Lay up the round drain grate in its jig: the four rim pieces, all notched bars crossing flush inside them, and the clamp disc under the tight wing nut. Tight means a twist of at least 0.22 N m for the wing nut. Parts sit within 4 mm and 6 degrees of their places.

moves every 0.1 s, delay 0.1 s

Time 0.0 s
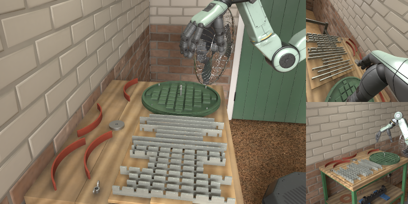C527 R543566488499600499409498458115t519487648i527625649m505626650r484626645e620577506

hold
R500498500
R500492500e500492500
R500485500e501485500
R500479500e500480500
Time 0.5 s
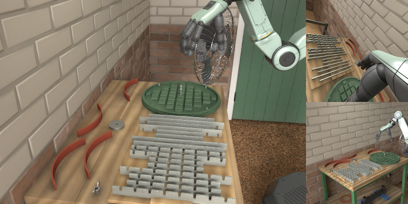C527 R543563488499600499409498458115t519487648i527625649m505626650r484626645e620576506

R501475500e498477500
R500475500e498477500
R500479500e499479500
R500481500e500481500
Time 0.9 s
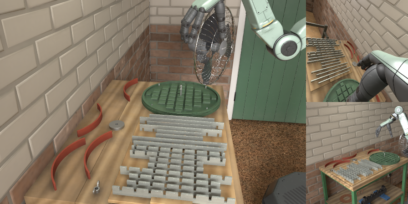C527 R543554488499600499409498458115t519487648i527625649m505626650r484626645e619566506

R500481499e500481500
R500481499e500481500
R500481500e500481500
R500481500e500481500
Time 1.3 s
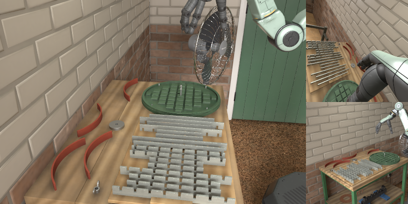C527 R543544488499600499409498458115t519487648i527625649m505626650r484626645e619558505

R500482500e501481500
R500483500e502482500
R501487500e503485500
R501494500
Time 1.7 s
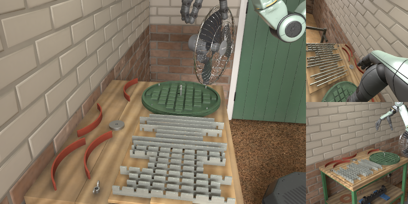C527 R543536488499600499409498458115t519487648i527625649m505626650r484626645e619549505

R500499500
hold
hold
hold
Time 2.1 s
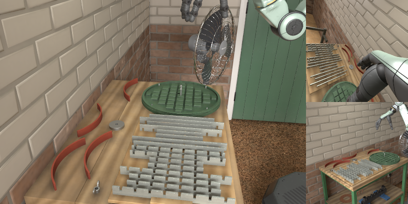C527 R543536488499600499409498458115t519487648i527625649m505626650r484626645e620547505

hold
B502500504
B505500511
B510500521
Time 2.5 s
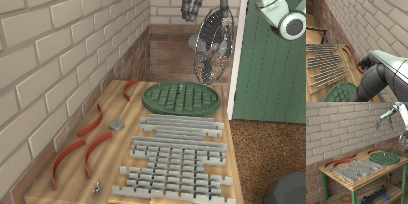C527 R543536488499600499410498457115t519487648i527625649m505626650r484626645e619547505

R499500498 B515500530
R499500497 B519501539
B522501546
R500500498 B525501551
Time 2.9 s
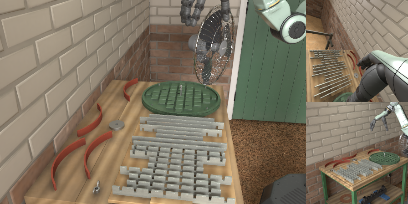C527 R541535465499600498415498448115t519487648i527625649m505626650r484626645e615547493

B527501556
R500500499 B529502561
B530502563
R501500498 B532502564
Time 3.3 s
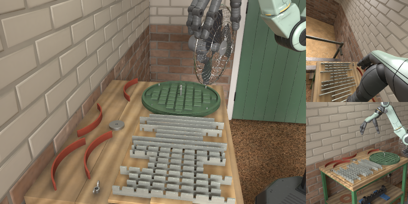C527 R541535428499600498425498434115t519487648i527625649m505626650r484626645e610547470

B531502563
B530502561
B528502558
B526502554
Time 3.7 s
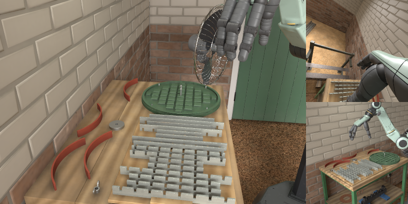C527 R550536388499600499439498420115t519487648i527625649m505626650r484626645e609547442

B524501547
R500500501 B521501540
R499500502 B516501534
B512501526
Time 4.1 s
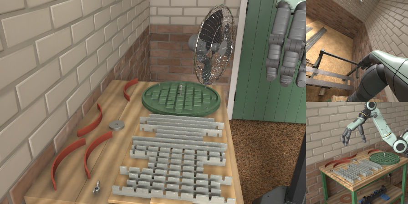C527 R559536363499600499450499413115t519487648i527625649m505626650r484626645e612547421

B508501516
R500499502
R499499502 B502500497
B503500488
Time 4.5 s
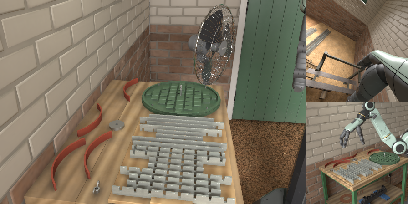C527 R564536353499600499455499411115t519487648i527625649m505626650r484626645e614547414

B506500478
R499501500 B508500469
B510500460
B512500452
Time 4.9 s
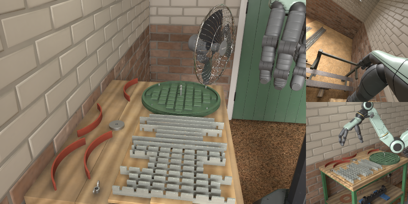C527 R556535359499600498449498414115t519487648i527625649m505626650r484626645e609547416

R499499501 B515500445
B516499440
B517499437
B517499436
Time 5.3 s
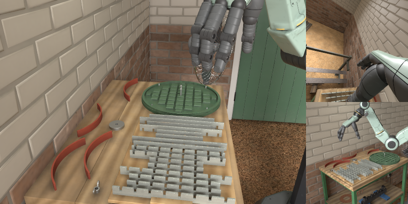C527 R531535379499600499434498424115t519487648i527625649m505626650r484626645e596547425

R500500501 B517499435
B517499435
B517499438
B515499442
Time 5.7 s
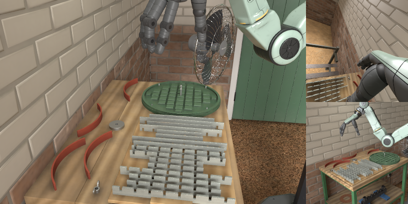C527 R512535402499600499423498437115t519487648i527625649m505626650r484626645e582547437

B514499448
B512500455
R501499499 B510500463
B508500471
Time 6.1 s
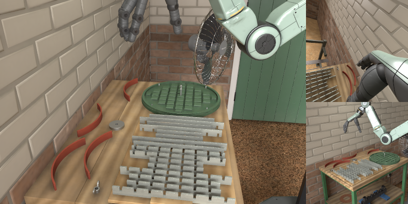C527 R497536428499600499413498451115t519487648i527625649m505626650r484626645e573547449

R501500499 B506500480
R501500499 B503500490
R501500498
B500500500
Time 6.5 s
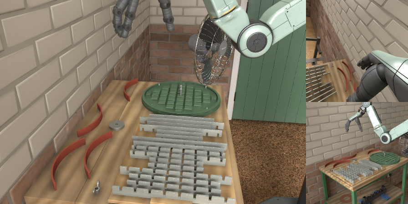C527 R494536436499600499410498456115t519487648i527625649m505626650r484626645e570547455

B501500499
B501500497
B501500494
B502500492
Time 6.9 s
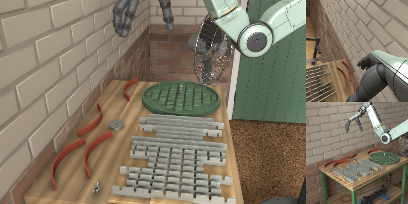C527 R494536437499600499410498456115t519487648i527625649m505626650r484626645e570547455

B503500491
B503500490
B503500488
B503500487
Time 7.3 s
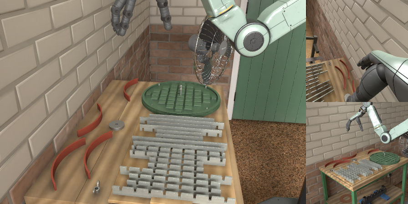C527 R492536441499600499409498459115t519487648i527625649m505626650r484626645e569547457

B504500486
B504500486
B504500485
B504500484
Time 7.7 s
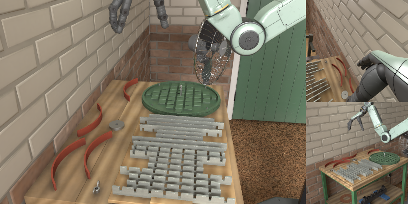C527 R490536448499600499407498462115t519487648i527625649m505626650r484626645e567547461

B505500483
B505500483
B504500483
B504500483
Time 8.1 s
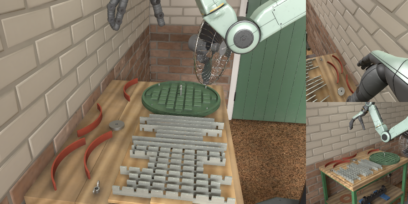C527 R487536456498600499406498467115t519487648i527625649m505626650r484626645e565547465

B505500483
B505500482
B505500482
B505500483
